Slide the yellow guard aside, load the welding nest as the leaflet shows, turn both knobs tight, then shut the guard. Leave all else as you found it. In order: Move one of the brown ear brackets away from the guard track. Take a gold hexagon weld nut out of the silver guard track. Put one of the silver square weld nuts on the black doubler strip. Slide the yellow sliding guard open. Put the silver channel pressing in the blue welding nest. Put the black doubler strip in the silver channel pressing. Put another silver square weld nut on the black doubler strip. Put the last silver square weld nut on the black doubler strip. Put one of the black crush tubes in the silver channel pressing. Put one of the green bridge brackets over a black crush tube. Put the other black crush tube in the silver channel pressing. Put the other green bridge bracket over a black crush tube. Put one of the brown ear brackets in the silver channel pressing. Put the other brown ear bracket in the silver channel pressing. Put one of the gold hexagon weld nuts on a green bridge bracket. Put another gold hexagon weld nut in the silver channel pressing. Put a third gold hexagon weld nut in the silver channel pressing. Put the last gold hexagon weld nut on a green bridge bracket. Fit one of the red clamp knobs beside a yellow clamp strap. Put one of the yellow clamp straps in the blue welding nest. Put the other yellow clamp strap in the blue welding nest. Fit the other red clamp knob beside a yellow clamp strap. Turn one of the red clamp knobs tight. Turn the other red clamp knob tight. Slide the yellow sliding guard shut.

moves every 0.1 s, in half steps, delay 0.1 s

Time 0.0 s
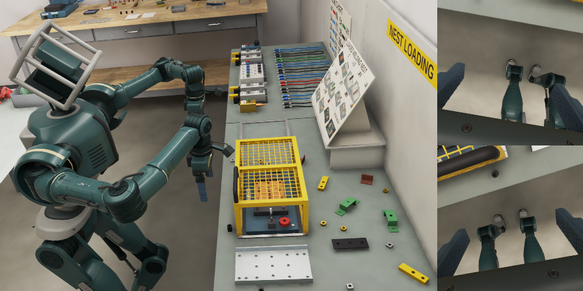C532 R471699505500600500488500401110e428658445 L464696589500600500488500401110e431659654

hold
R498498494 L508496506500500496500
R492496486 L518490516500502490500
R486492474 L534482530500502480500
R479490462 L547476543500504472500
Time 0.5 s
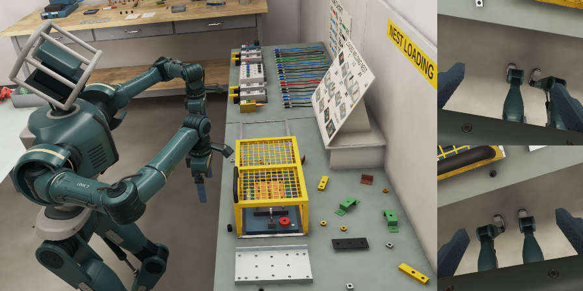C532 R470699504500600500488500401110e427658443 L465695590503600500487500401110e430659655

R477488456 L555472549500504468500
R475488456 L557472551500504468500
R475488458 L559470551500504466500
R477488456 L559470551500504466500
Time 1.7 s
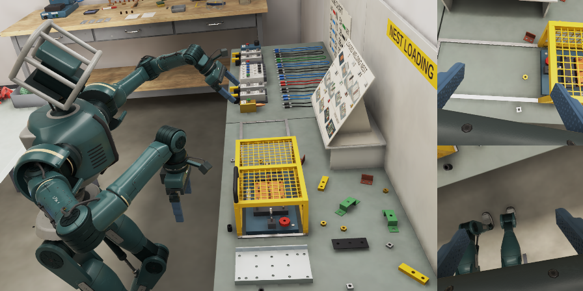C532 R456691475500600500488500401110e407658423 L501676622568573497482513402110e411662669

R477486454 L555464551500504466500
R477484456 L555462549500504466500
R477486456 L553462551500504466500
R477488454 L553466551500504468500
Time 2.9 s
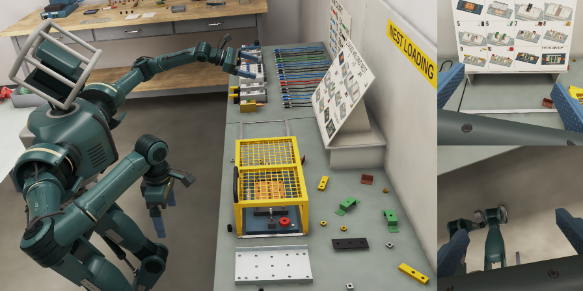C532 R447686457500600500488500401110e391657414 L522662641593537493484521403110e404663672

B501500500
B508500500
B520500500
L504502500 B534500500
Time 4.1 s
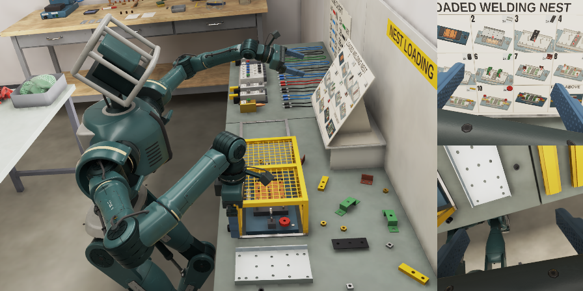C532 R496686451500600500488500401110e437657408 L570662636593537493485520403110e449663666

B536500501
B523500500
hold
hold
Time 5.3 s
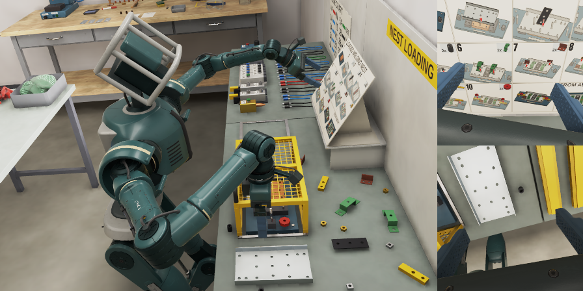C532 R509686450500600500488500401110e453657406 L582675634582557494480519404110e469664663

L496540498502500520500
L498522500502500512500
hold
hold
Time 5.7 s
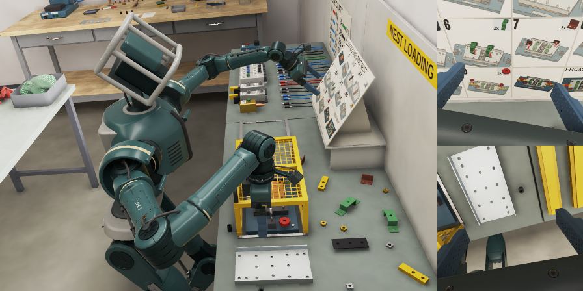C532 R509686450500600500488500401110e453657406 L581683634572569495477516404110e473664661

hold
L498510488500500502500
L496524476500500506500
L491542458502500512500
L487554446502500514500
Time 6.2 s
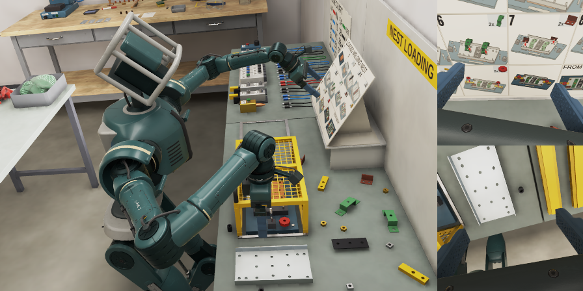C532 R509686450500600500488500401110e453657406 L581686631571571495477516404110e474664660

L485560440502500516500
L485558442502500516500e524502486
L487548452500500514500
L491532466500500508500
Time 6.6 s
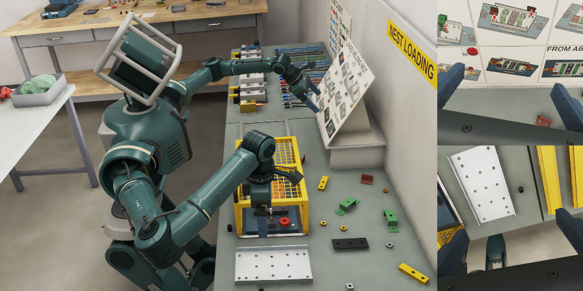C532 R509686450500600500488500401110e453657406 L579696621564577496476514404110e479666658

L494518484
L498506496500500502500
L500500500
hold
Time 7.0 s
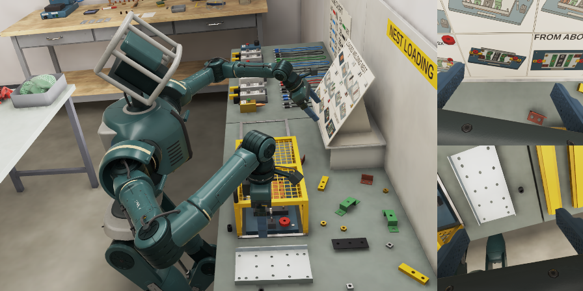C532 R509686450500600500488500401110e453657406 L577702615559580496475513404110e481666657

hold
hold
L490502500502506504500
L476506498502512510500
L460510497504518516500
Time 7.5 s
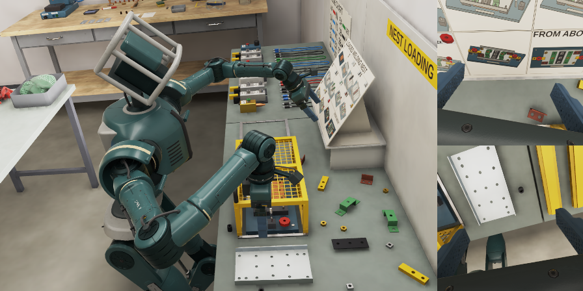C532 R509686450500600500488500401110e453657406 L576702615558581495474513404110e481666657

L450514495504522522500
L442516495504524524500
L440516495506524524500
L440516497506524524500
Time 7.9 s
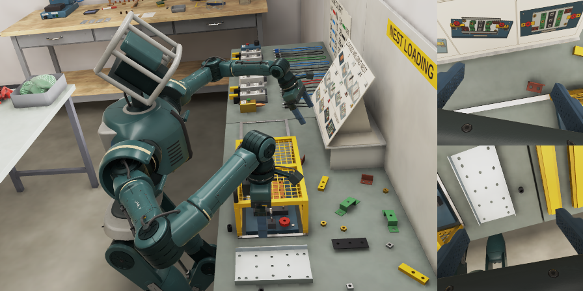C532 R509686450500600500488500401110e453657406 L565705614543589489456510411110e478666658

L442514495504526524500
L442512497504524524500
L442512497506524522500
L452510499504520520500
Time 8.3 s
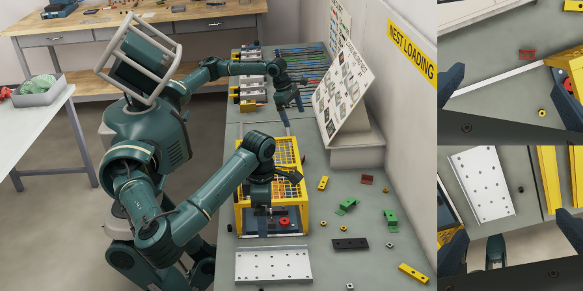C532 R509686450500600500488500401110e453657406 L554707613528595486442505419110e476666660

L464508499502514514500
L482504500502508508500
hold
L500500498
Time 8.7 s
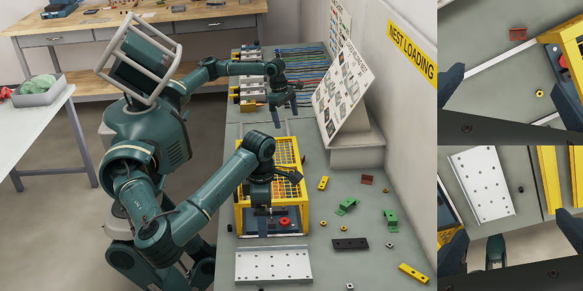C532 R509686450500600500488500401110e453657406 L546709613516598486433500426110e474666660

hold
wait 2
L502504500498506500495
L504508500496514498484
L506512498492522496500
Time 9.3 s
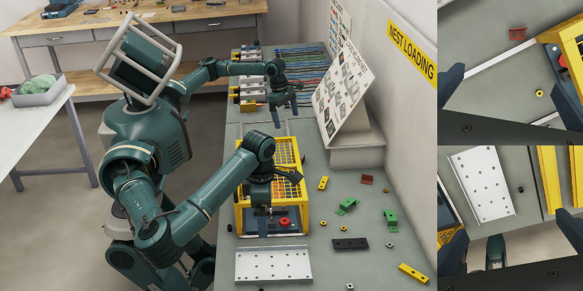C532 R509686450500600500488500401110e453657406 L547709613516598485431500427110e475666660

L508516498490528496474
L510518498490532496500
L512520496490532496471
L510520494490532494500
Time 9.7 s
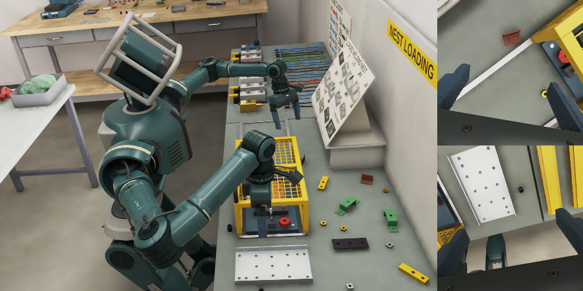C532 R509686450500600500488500401110e453657406 L548712613515596476419498442094e474667660

L510518496490532494479e504500498
L510518496490532496500
L510518496490534496486
L508520496490534494500
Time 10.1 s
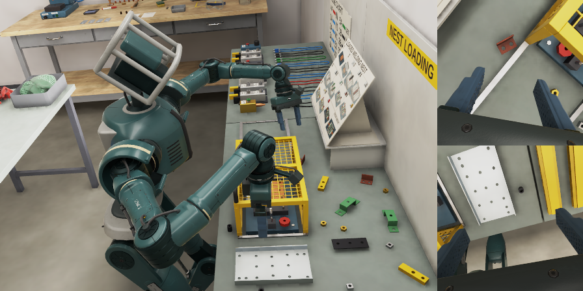C532 R509686450500600500488500401110e453656406 L550716612511593466407498462064e475668660

L510518496490532494489
L512524492490530496500
L518534488492528496493
L526552480494526498500
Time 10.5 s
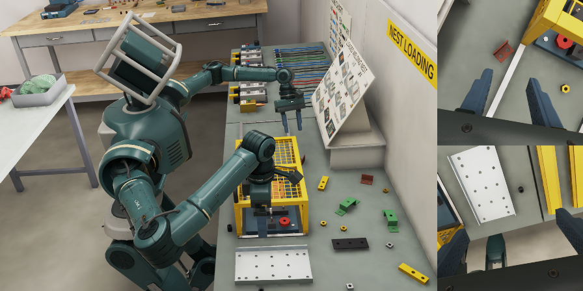C532 R509686450500600500488500401110e453657406 L552720611506590458401499485044e478670658

L530560475494520500497
L528558475496514500500
L522544478498510498500
L512524488498506498500
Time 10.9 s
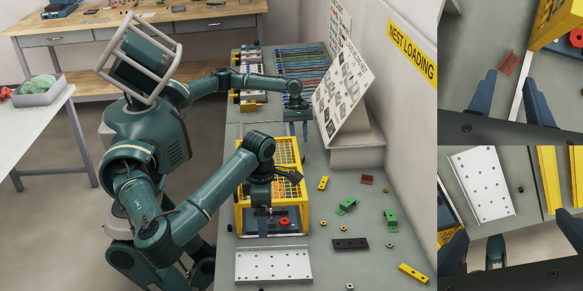C532 R509686450500600500488500401110e453657406 L557730607500589453400499500034e486676651

L504508496
L500500500500500500500
hold
L500502498
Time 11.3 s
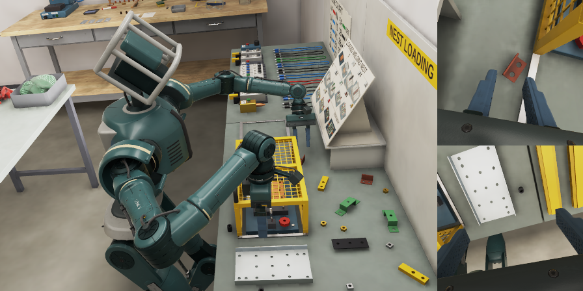C532 R509686450500600500488500401110e453657406 L560735605499588452400500503034e488678649

L500518488e506500496
L498538476
L499546470
L497544472
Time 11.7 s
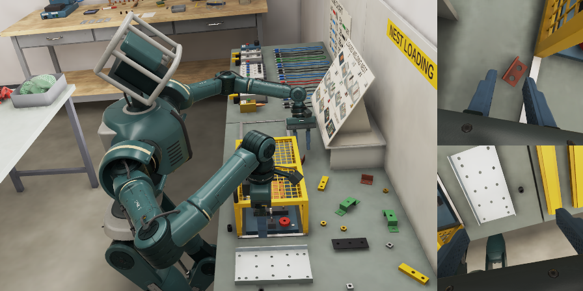C532 R509686450500600500488500401110e453657406 L560739602498588453400500503034e489678648

L498528484
hold
hold
hold
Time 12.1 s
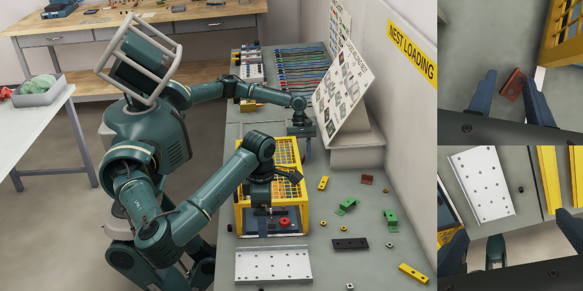C532 R509686450500600500488500401110e453657406 L559745598498588453400500503034e490681647

L500500500
L500500500500500500466
hold
hold
hold
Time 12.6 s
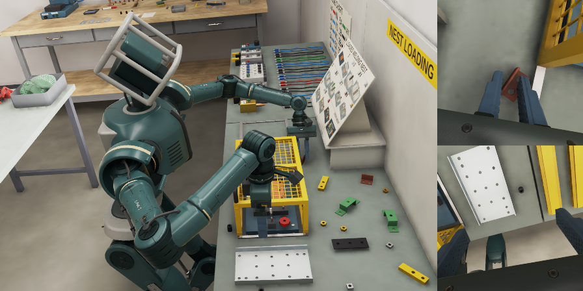C532 R509686450500600500488500401110e453657406 L559745598498588453400500503016e490681647

hold
hold
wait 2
L500482506
L500462514
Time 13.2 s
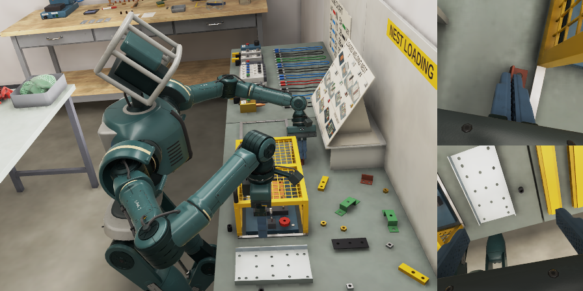C532 R509686450500600500488500401110e453657406 L559745598498588453400500503002e490681647

L500438522
L500424524500502502500
L500412520
L496410510e496464510
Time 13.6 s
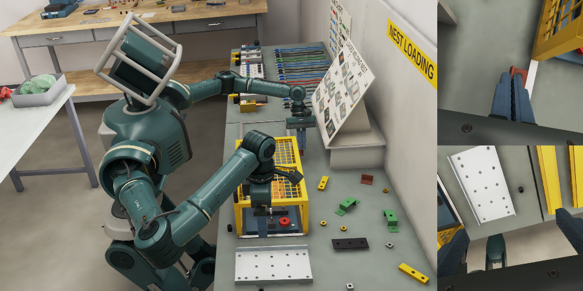C532 R509686450500600500488500401110e453657406 L559733602498588453400500504002e489677649

L494412504
L494412500
L494414498
L494414494
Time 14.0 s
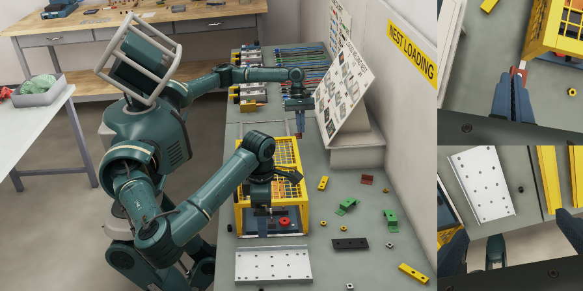C532 R509686450500600500488500401110e453657406 L558715604498588453400499504002e488670651

L496428480
L501444460
L503470436e524484480
L507488420500502500500
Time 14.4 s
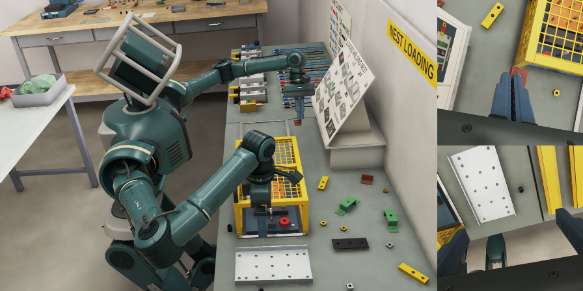C532 R509686450500600500488500401110e453657406 L558700600497588453400499504002e489666650

L508498410
L508500408
L508502408
L508504408500502500500e537496457
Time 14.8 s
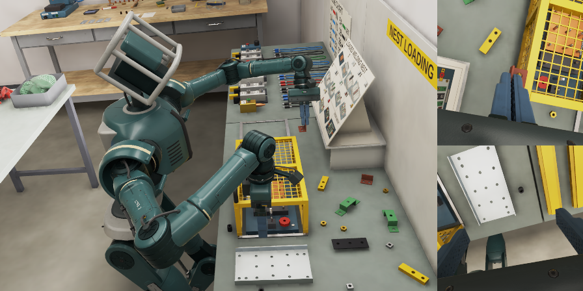C532 R509686450500600500488500401110e453657406 L559698582497588453400499505002e496665643

L510510410
L516518414
L517532420
L517542424
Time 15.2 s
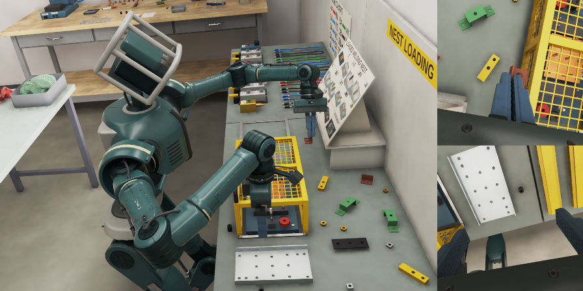C532 R509686450500600500488500401110e453657406 L562700563496588453400499506002e504665633

L519546426
L519548430e523512446
L517554440
L513562452
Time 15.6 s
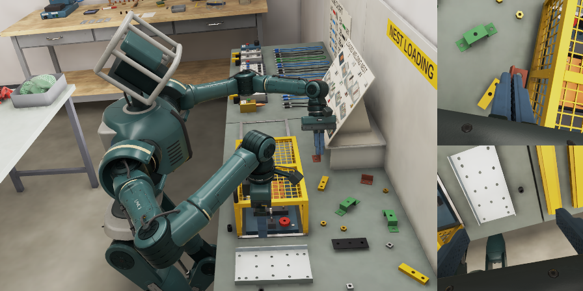C532 R509686450500600500488500401110e453657406 L565710548496588453400499506002e510668621

L509574468
L508582480
L506572488
L504552492
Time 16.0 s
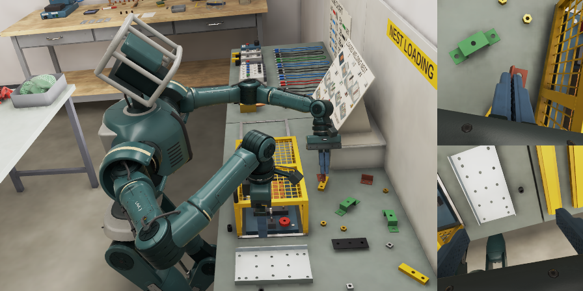C532 R509686450500600500488500401110e454657407 L568725540496588453400499506002e512675614

L502526496500500498500
L500510498
hold
hold
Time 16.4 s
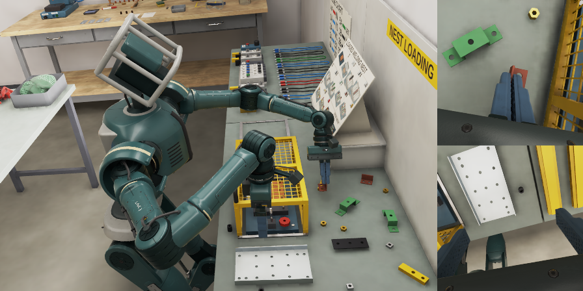C532 R509686450500600500488500401110e454658407 L568732539497588453400499506002e512679612

L500508500
L500516498
L500528498
L500536500e498510494
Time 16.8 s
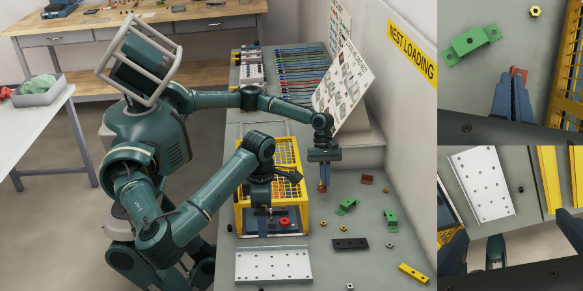C532 R509686450500600500488500401110e454658407 L568734539497588453400499506002e512680611

L500542502500498500500
L502540500
L502534500
L502524500
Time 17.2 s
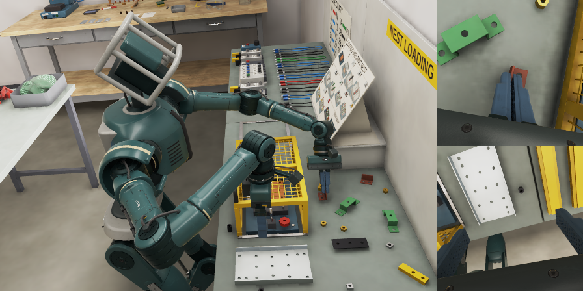C532 R509686450500600500488500401110e453657406 L568741539497588453400499505002e511683610

hold
L500504500
hold
hold
L500500500500500500524
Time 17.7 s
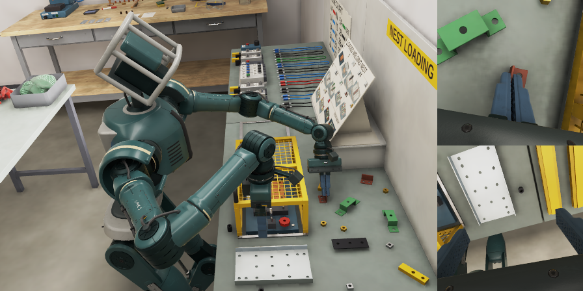C532 R509686450500600500488500401110e453657406 L569745539497588453400500505002e511684609

hold
hold
hold
hold
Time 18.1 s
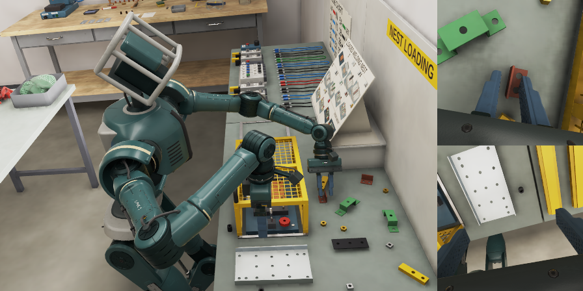C532 R509686450500600500488500401110e453657406 L569745539497588453400500505026e511684609

hold
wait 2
L500480504
L500458510
L502432516500500498500
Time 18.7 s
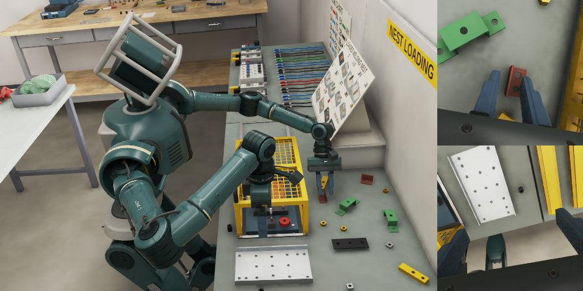C532 R509686450500600500488500401110e453657406 L569744539497588453400499505026e511684610

L500418518
L496408516e502452526
L494406512
L488406514
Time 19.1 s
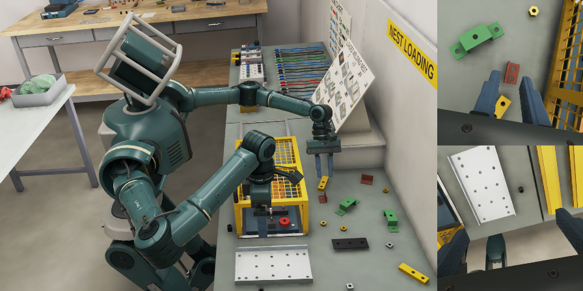C532 R509686450500600500488500401110e453657406 L568725543498588453400501505026e511677615

L482412520
L473426536
L465440547
L459452559e469476567
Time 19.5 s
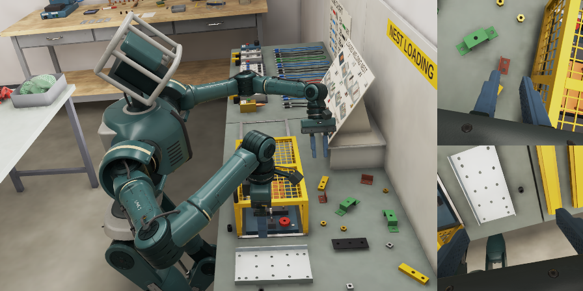C532 R509686450500600500488500401110e453657406 L565709547498588453400501505026e509669622

L455462567500500500504
L451476575504498502500
L447486577508496502500
L445496577510494502500
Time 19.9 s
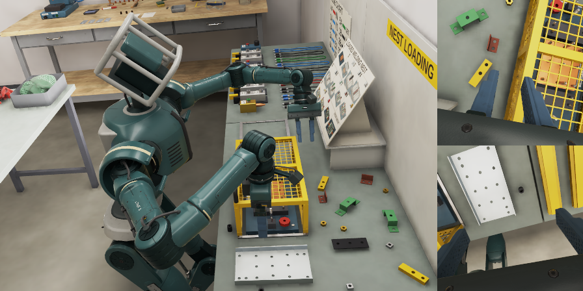C532 R509686450500600500488500401110e453657406 L555701560499589454400501504030e502665636

L443502575510494500500
L443504575510494500500
L445502575510494500504
L445502577510494502500
